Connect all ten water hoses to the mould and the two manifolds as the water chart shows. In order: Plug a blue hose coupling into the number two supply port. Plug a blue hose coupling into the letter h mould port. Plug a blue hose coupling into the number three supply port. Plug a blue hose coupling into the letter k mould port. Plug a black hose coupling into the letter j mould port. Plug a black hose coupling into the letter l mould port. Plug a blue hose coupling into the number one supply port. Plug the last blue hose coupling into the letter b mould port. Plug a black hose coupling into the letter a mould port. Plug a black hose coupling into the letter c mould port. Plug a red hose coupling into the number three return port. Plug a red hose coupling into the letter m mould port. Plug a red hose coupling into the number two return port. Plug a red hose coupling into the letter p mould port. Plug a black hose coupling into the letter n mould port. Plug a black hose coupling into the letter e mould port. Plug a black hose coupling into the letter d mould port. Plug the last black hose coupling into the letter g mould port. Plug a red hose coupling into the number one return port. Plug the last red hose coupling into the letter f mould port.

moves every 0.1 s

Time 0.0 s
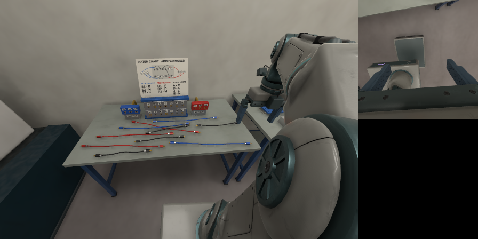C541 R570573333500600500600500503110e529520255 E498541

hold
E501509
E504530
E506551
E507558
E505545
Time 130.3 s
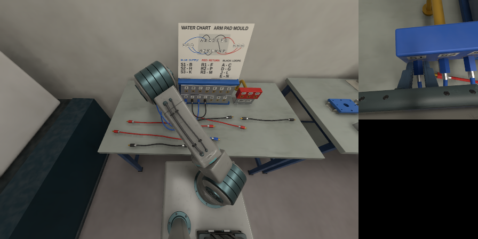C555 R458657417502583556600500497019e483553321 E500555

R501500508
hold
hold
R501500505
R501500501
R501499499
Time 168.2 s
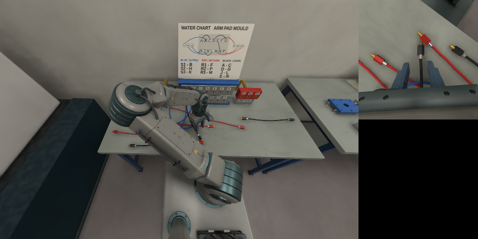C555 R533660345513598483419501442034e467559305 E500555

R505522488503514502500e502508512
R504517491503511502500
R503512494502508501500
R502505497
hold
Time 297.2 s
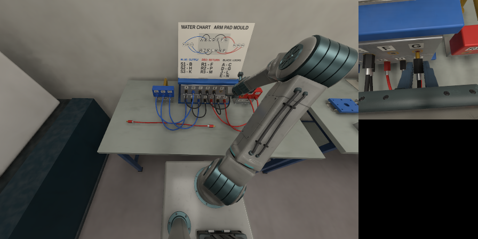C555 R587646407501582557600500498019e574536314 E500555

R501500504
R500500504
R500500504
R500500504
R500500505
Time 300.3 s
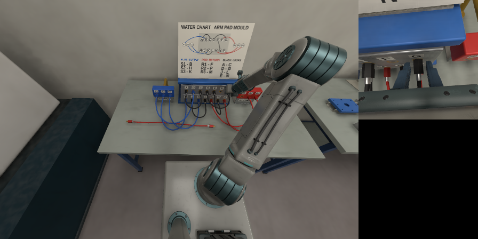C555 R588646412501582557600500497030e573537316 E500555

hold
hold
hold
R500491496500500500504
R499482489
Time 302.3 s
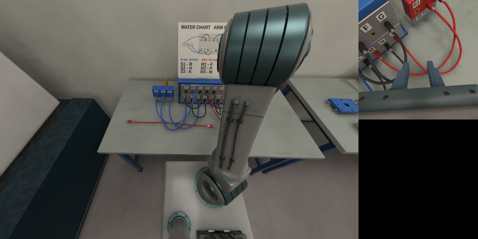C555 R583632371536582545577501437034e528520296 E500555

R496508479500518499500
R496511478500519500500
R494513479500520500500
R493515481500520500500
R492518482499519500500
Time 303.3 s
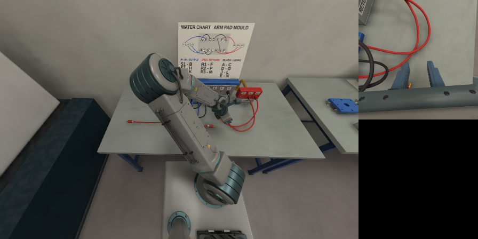C555 R575650355556582511519501402034e485544312 E500555

R477533502499517500500
R474534505500515500500
R474532506500512500500
R478527506500509501500
R484521506500506501500
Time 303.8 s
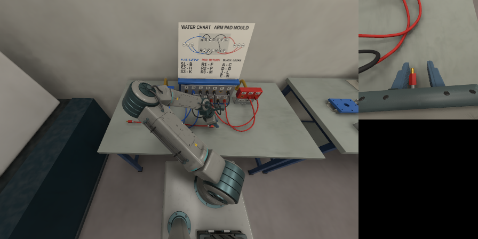C555 R563666358558582498496500400034e470568318 E500555

R490514505500504501500
R495506503500502500500
hold
hold
R500500500
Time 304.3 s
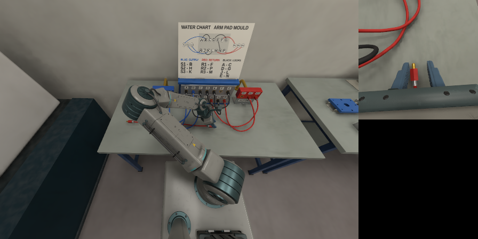C555 R561669359557582496493500400034e467572319 E500555

R499501501500500500503
R496503503
R492507506500500500496
R490513508
R491517508
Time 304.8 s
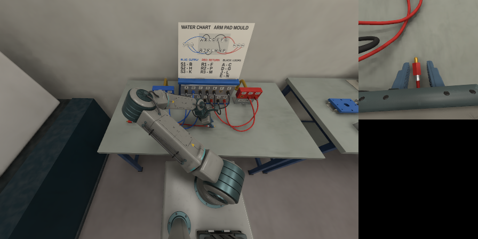C555 R558672361558582496493500400033e466575319 E500555

R496519505
R500517502
R503512500
R503507500
hold
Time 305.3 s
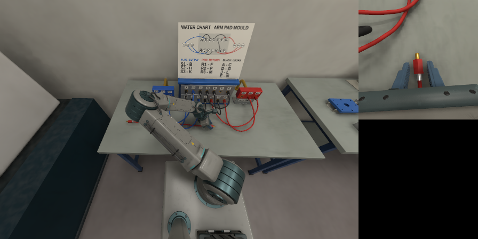C555 R557679363558582496493500400033e466580322 E500555

R501501500
R501500499500500500467
hold
R500500500
hold
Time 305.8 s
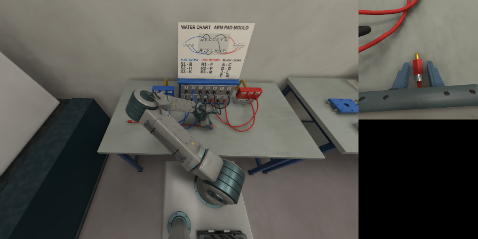C555 R558680363557582496493500400033e467580323 E500555

hold
hold
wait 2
R506498497500501500500
R514496493500503501500
R523493490500505501500
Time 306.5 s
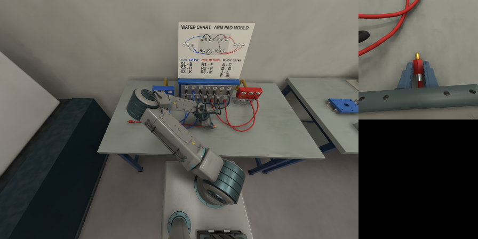C555 R560679361557582495491500400019e469579324 E500555

R528492488500506500500
R531491487500506499500e517494514
R532490487500504500500
R532489487500502500500
R532489487
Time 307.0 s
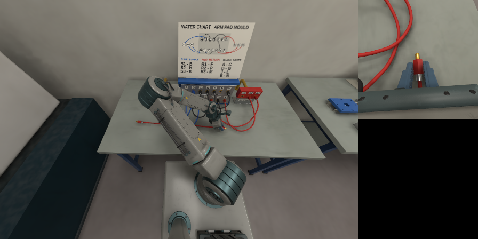C555 R576674355556582491483500401019e479572332 E500555

R531490487
R531491487
R532491488
R532491488
R532491488
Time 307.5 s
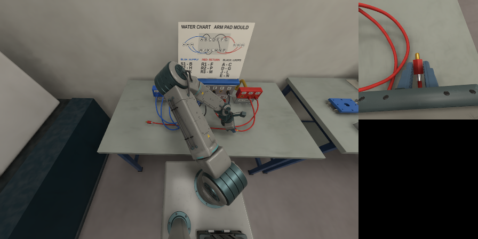C555 R592669348556582490483500401019e496562338 E500555

R533490490
R533488493
R533487495
R533486496
R533486496500499500500
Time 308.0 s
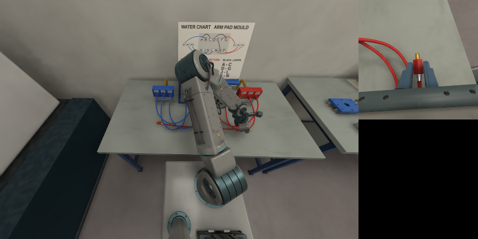C555 R610663344557582490483500401019e513555340 E500555

R533486497500498500500
R533486497500498500500
R532486497500497500500
R531486498501497500500
R531486497501496500500
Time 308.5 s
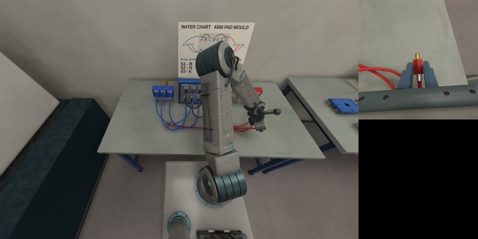C555 R627656343557582493487500401019e529548338 E500555

R531485497500496500500
R531484498500495500500
R532483500500495500500
R531482503500494500500
R529482506500492500500
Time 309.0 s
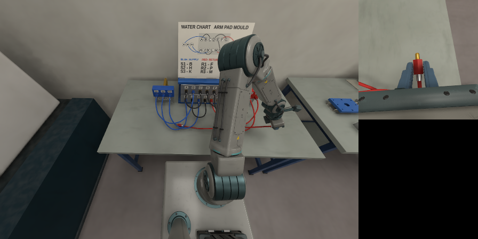C555 R642648342557582497495500400019e544542333 E500555

R528481509500490499500
R527481512500489499500
R526481516501488500500
R524481518501487500500
R523482518500486500500
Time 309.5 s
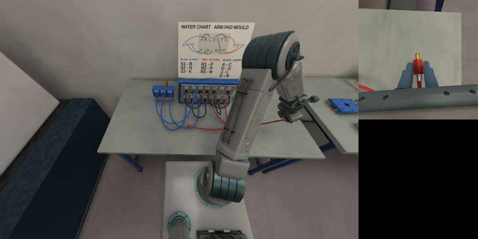C555 R657638349557582510516500401019e557536323 E500555

R521482520500485500500e523494485
R519483519500486500500
R516485517501488500500
R512488513501491500500
R508491509500493500500
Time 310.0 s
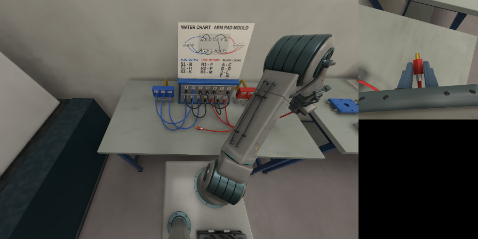C555 R666630358553582522538501407019e567535317 E500555

R504495505
R501498502
hold
hold
hold
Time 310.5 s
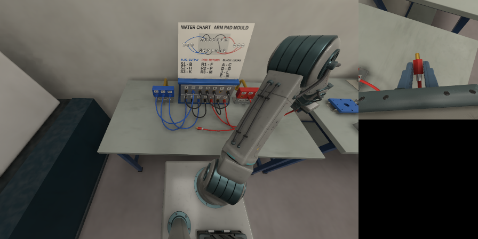C555 R667629359553582524541500409019e568535316 E500555

hold
hold
hold
R499500504500496501500
R497501509500492501500
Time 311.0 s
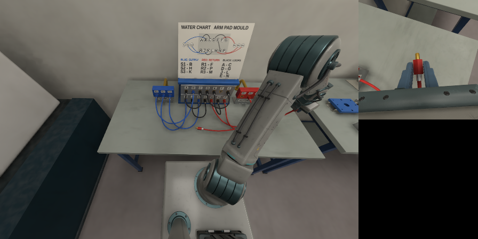C555 R667629360552582525543500410019e569534315 E500555

R495500514500487500500
R492499518500483500500
R489498520500481500500
R487499521500481501500
R484500521501481500500
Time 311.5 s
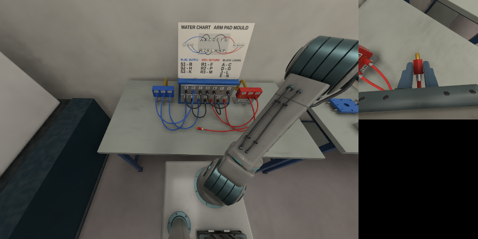C555 R662629369542582538567500426019e575533308 E500555

R482501521501481500500
R479501521500481500500
R476500523500481501500
R474500524500481501500
R472500523500481500500
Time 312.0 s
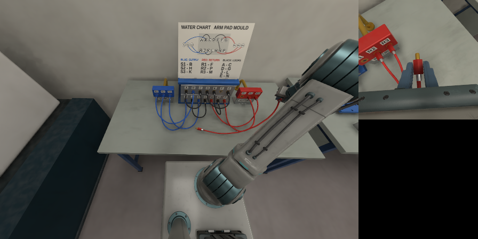C555 R651629381527582551588501452019e581533302 E500555

R469502523500482500500
R465505523500483500500
R462510522500485500500
R461516520500487500500
R461522518500489501500
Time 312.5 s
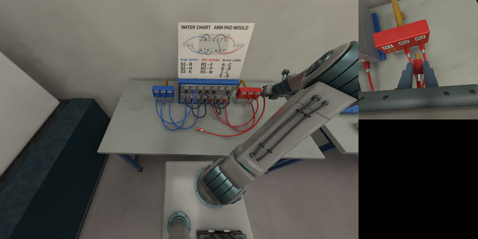C555 R633633392512582556598500480019e582534303 E500555

R463527516500490501500
R469533515500491500500
R476537514500492500500
R484538511500494500500
R492534508501495500500
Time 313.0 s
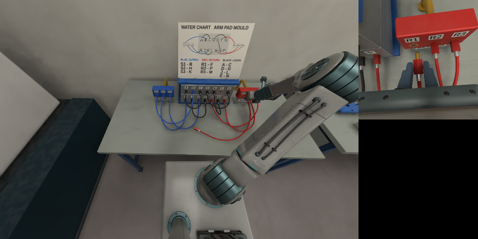C555 R618651400502582557600501495019e590542308 E500555

R497526504
R500518502500499500500
R499509501
hold
hold
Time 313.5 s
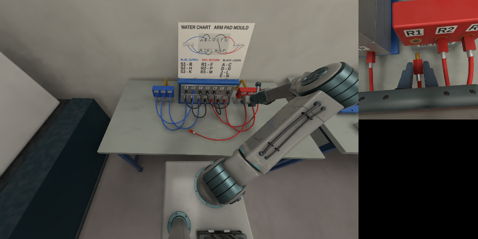C555 R617659401501582558600501498019e596548310 E500555

hold
hold
hold
hold
hold
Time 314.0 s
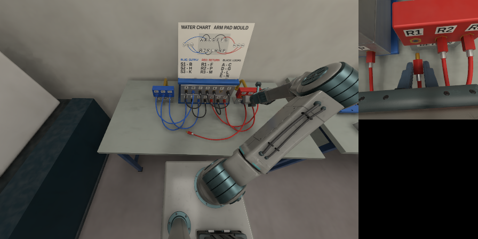C555 R617659401501582558600501498019e596548310 E500555

hold
hold
hold
hold
hold
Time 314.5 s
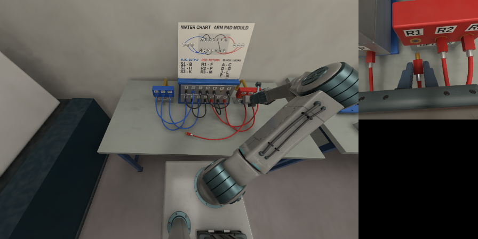C555 R617659401501582558600501498019e596548310 E500555

hold
hold
hold
hold
hold
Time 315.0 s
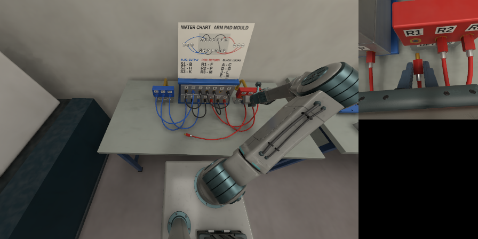C555 R617659401501582558600501498019e596548310 E500555

hold
hold
R500499501
R500497503
R499496504
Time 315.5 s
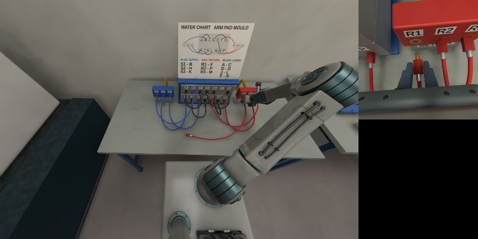C555 R618659402501582558600501498019e595548310 E500555

R499495504
R499495504
R500497505
R500499505
R500500505
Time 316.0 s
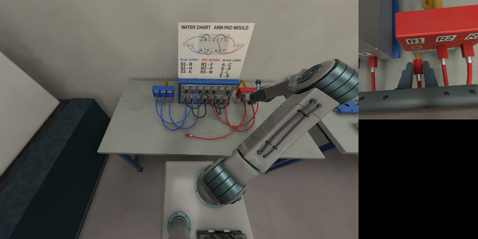C555 R617657404501582557600501498019e593548312 E500555

R500499505
R500500505
R499500505
R499500505
R500499504
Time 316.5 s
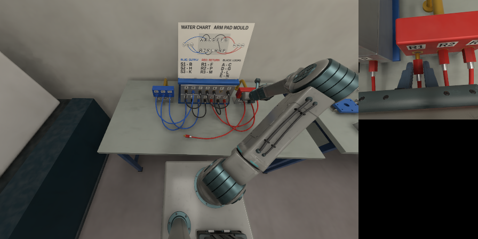C555 R617657407501582558600501498019e592549314 E500555

R501500504
R500500503
R499499504
R499499504
R500499506
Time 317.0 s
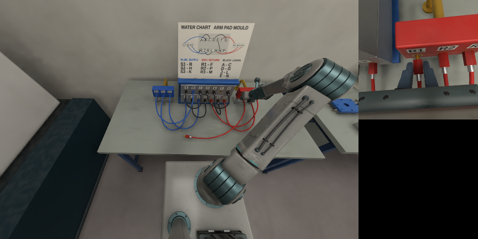C555 R617657409501582557600501497019e591549316 E500555

R500499507
R499499508
R499499508
R499499509
R499499510
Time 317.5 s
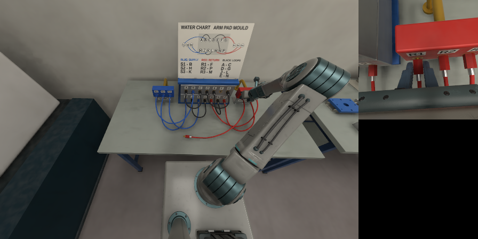C555 R617657410501583556600501498019e590550318 E500555

R499499511
R499499512
R499499511
hold
hold
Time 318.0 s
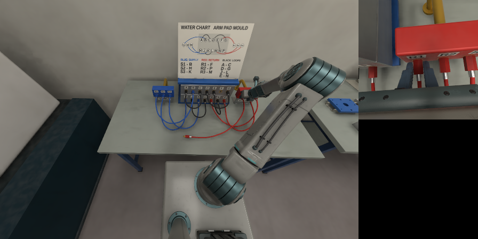C555 R617657412501583556600501498019e590550320 E500555

R499499506
R499499502
R499499499
R498499496
R499499496
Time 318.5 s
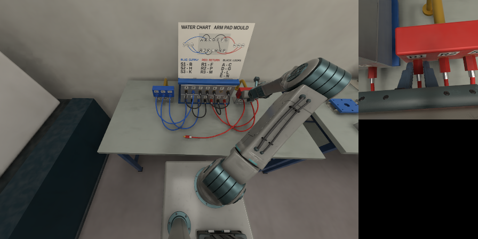C555 R617657410502582557600500497019e591550317 E500555

hold
R499499496
hold
hold
R499499498499500501514
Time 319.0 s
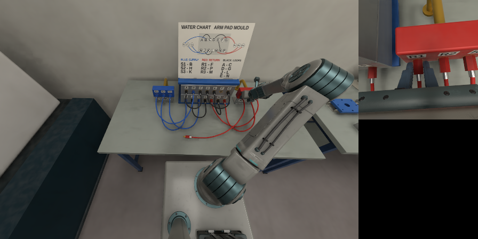C555 R617657410501582558600500497019e592550316 E500555

R499499500499500501511
hold
R500500501500499500500
hold
R499500500
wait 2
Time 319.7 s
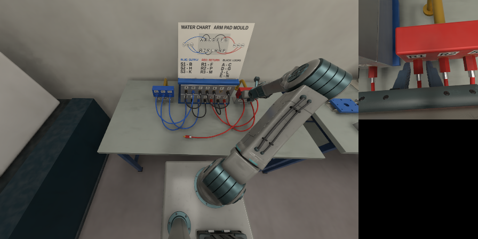C555 R617657411501582557600501498030e591550317 E500555

R499499501
hold
R499500500
R500499499500500500504
R501491495
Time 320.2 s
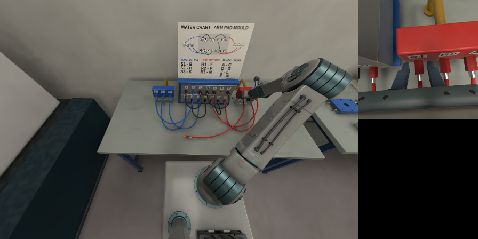C555 R617656411500582557600501498034e591550317 E500555

R502482489
R501473479
R498469471500499500500
R491472463500494500500
R484479459500489500500e495477463
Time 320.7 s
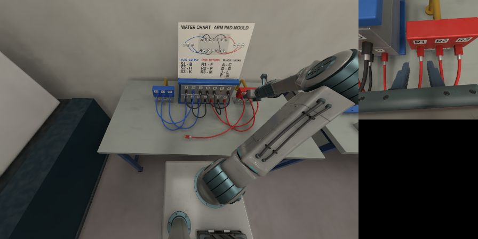C555 R615643397498582557600500503034e588539305 E500555

R479485458500485500500
R474488459500482500500
R470492461500481500500
R468496465500480501500
R465500470499480501500
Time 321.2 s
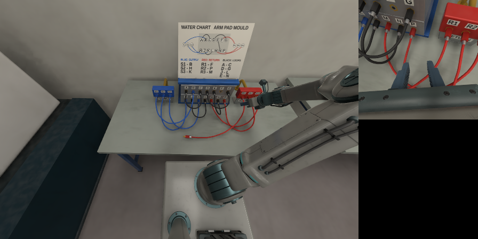C555 R601638377480582554594500534034e586531287 E500555

R463505474499480500500
R460510477500480500500
R458513480500480501500
R457515482500480501500
R454516483500481500500
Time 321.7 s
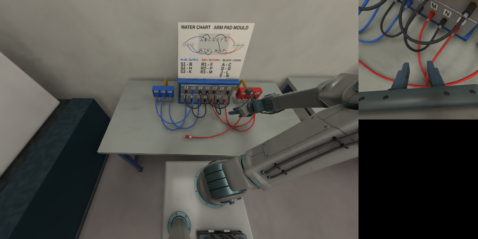C555 R579644366462582544576500565034e587530283 E500555

R453516483500481500500
R454516483500481500500
R456516482500481500500
R455516481500482500500
R455516480499483500500
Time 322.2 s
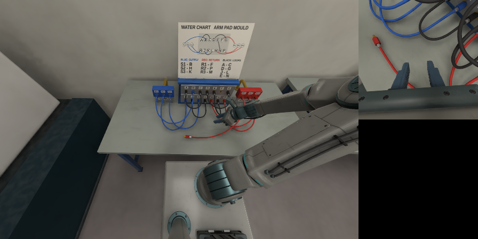C555 R555653356450582529550500586034e590533287 E500555

R455515481499484500500
R455516482500484500500
R455517483500484501500
R455518485500485501500
R457518486500486500500
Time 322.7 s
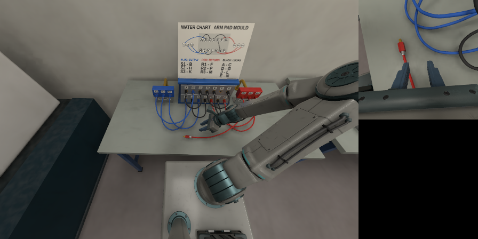C555 R532662347444582514524500597034e593539298 E500555

R460517487500487500500
R466515488500489500500
R474511490500492500500
R482508493500495500500
R491504496
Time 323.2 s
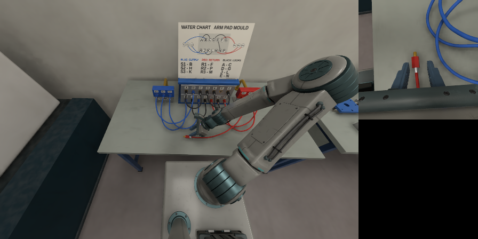C555 R517668342443582505509500600034e591546312 E500555

hold
hold
hold
R498504499500500500503
R496508498
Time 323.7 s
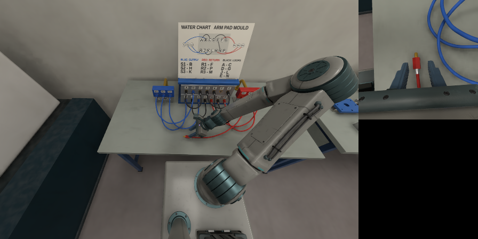C555 R517669342442582505509500600037e591547314 E500555

R494514498500500500496
R493518498
R494519498
R495517499
R497512500
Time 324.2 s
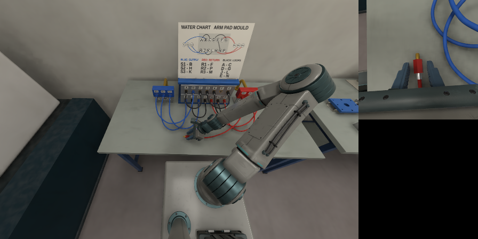C555 R514678341442582505509500600033e594556321 E500555

R498508500
R500504500
hold
hold
R500500500500500500467
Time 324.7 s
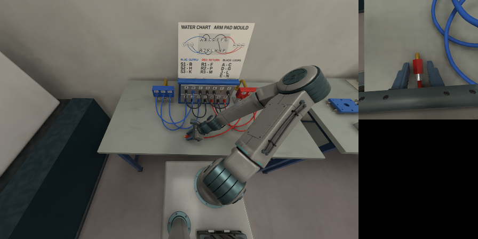C555 R513679341443582505509500600033e594559323 E500555

hold
hold
hold
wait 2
R502492503500501500500
R505482507500502500500
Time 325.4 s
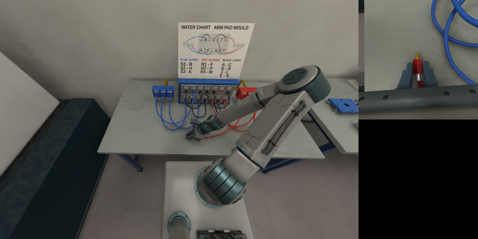C555 R514678341442582505510500600019e594557322 E500555

R510471510500504499500
R513463514500507500500
R518461516500510500500e488462461
R523462518500513500500
R525465520500516500500
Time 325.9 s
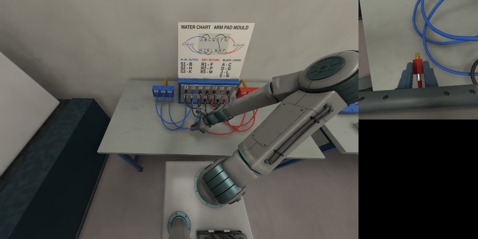C555 R522660349445582514524500597019e588539305 E500555

R527468520500517501500
R527472519500518501500
R526475518500518500500
R525479518500518500500
R525481519500518500500
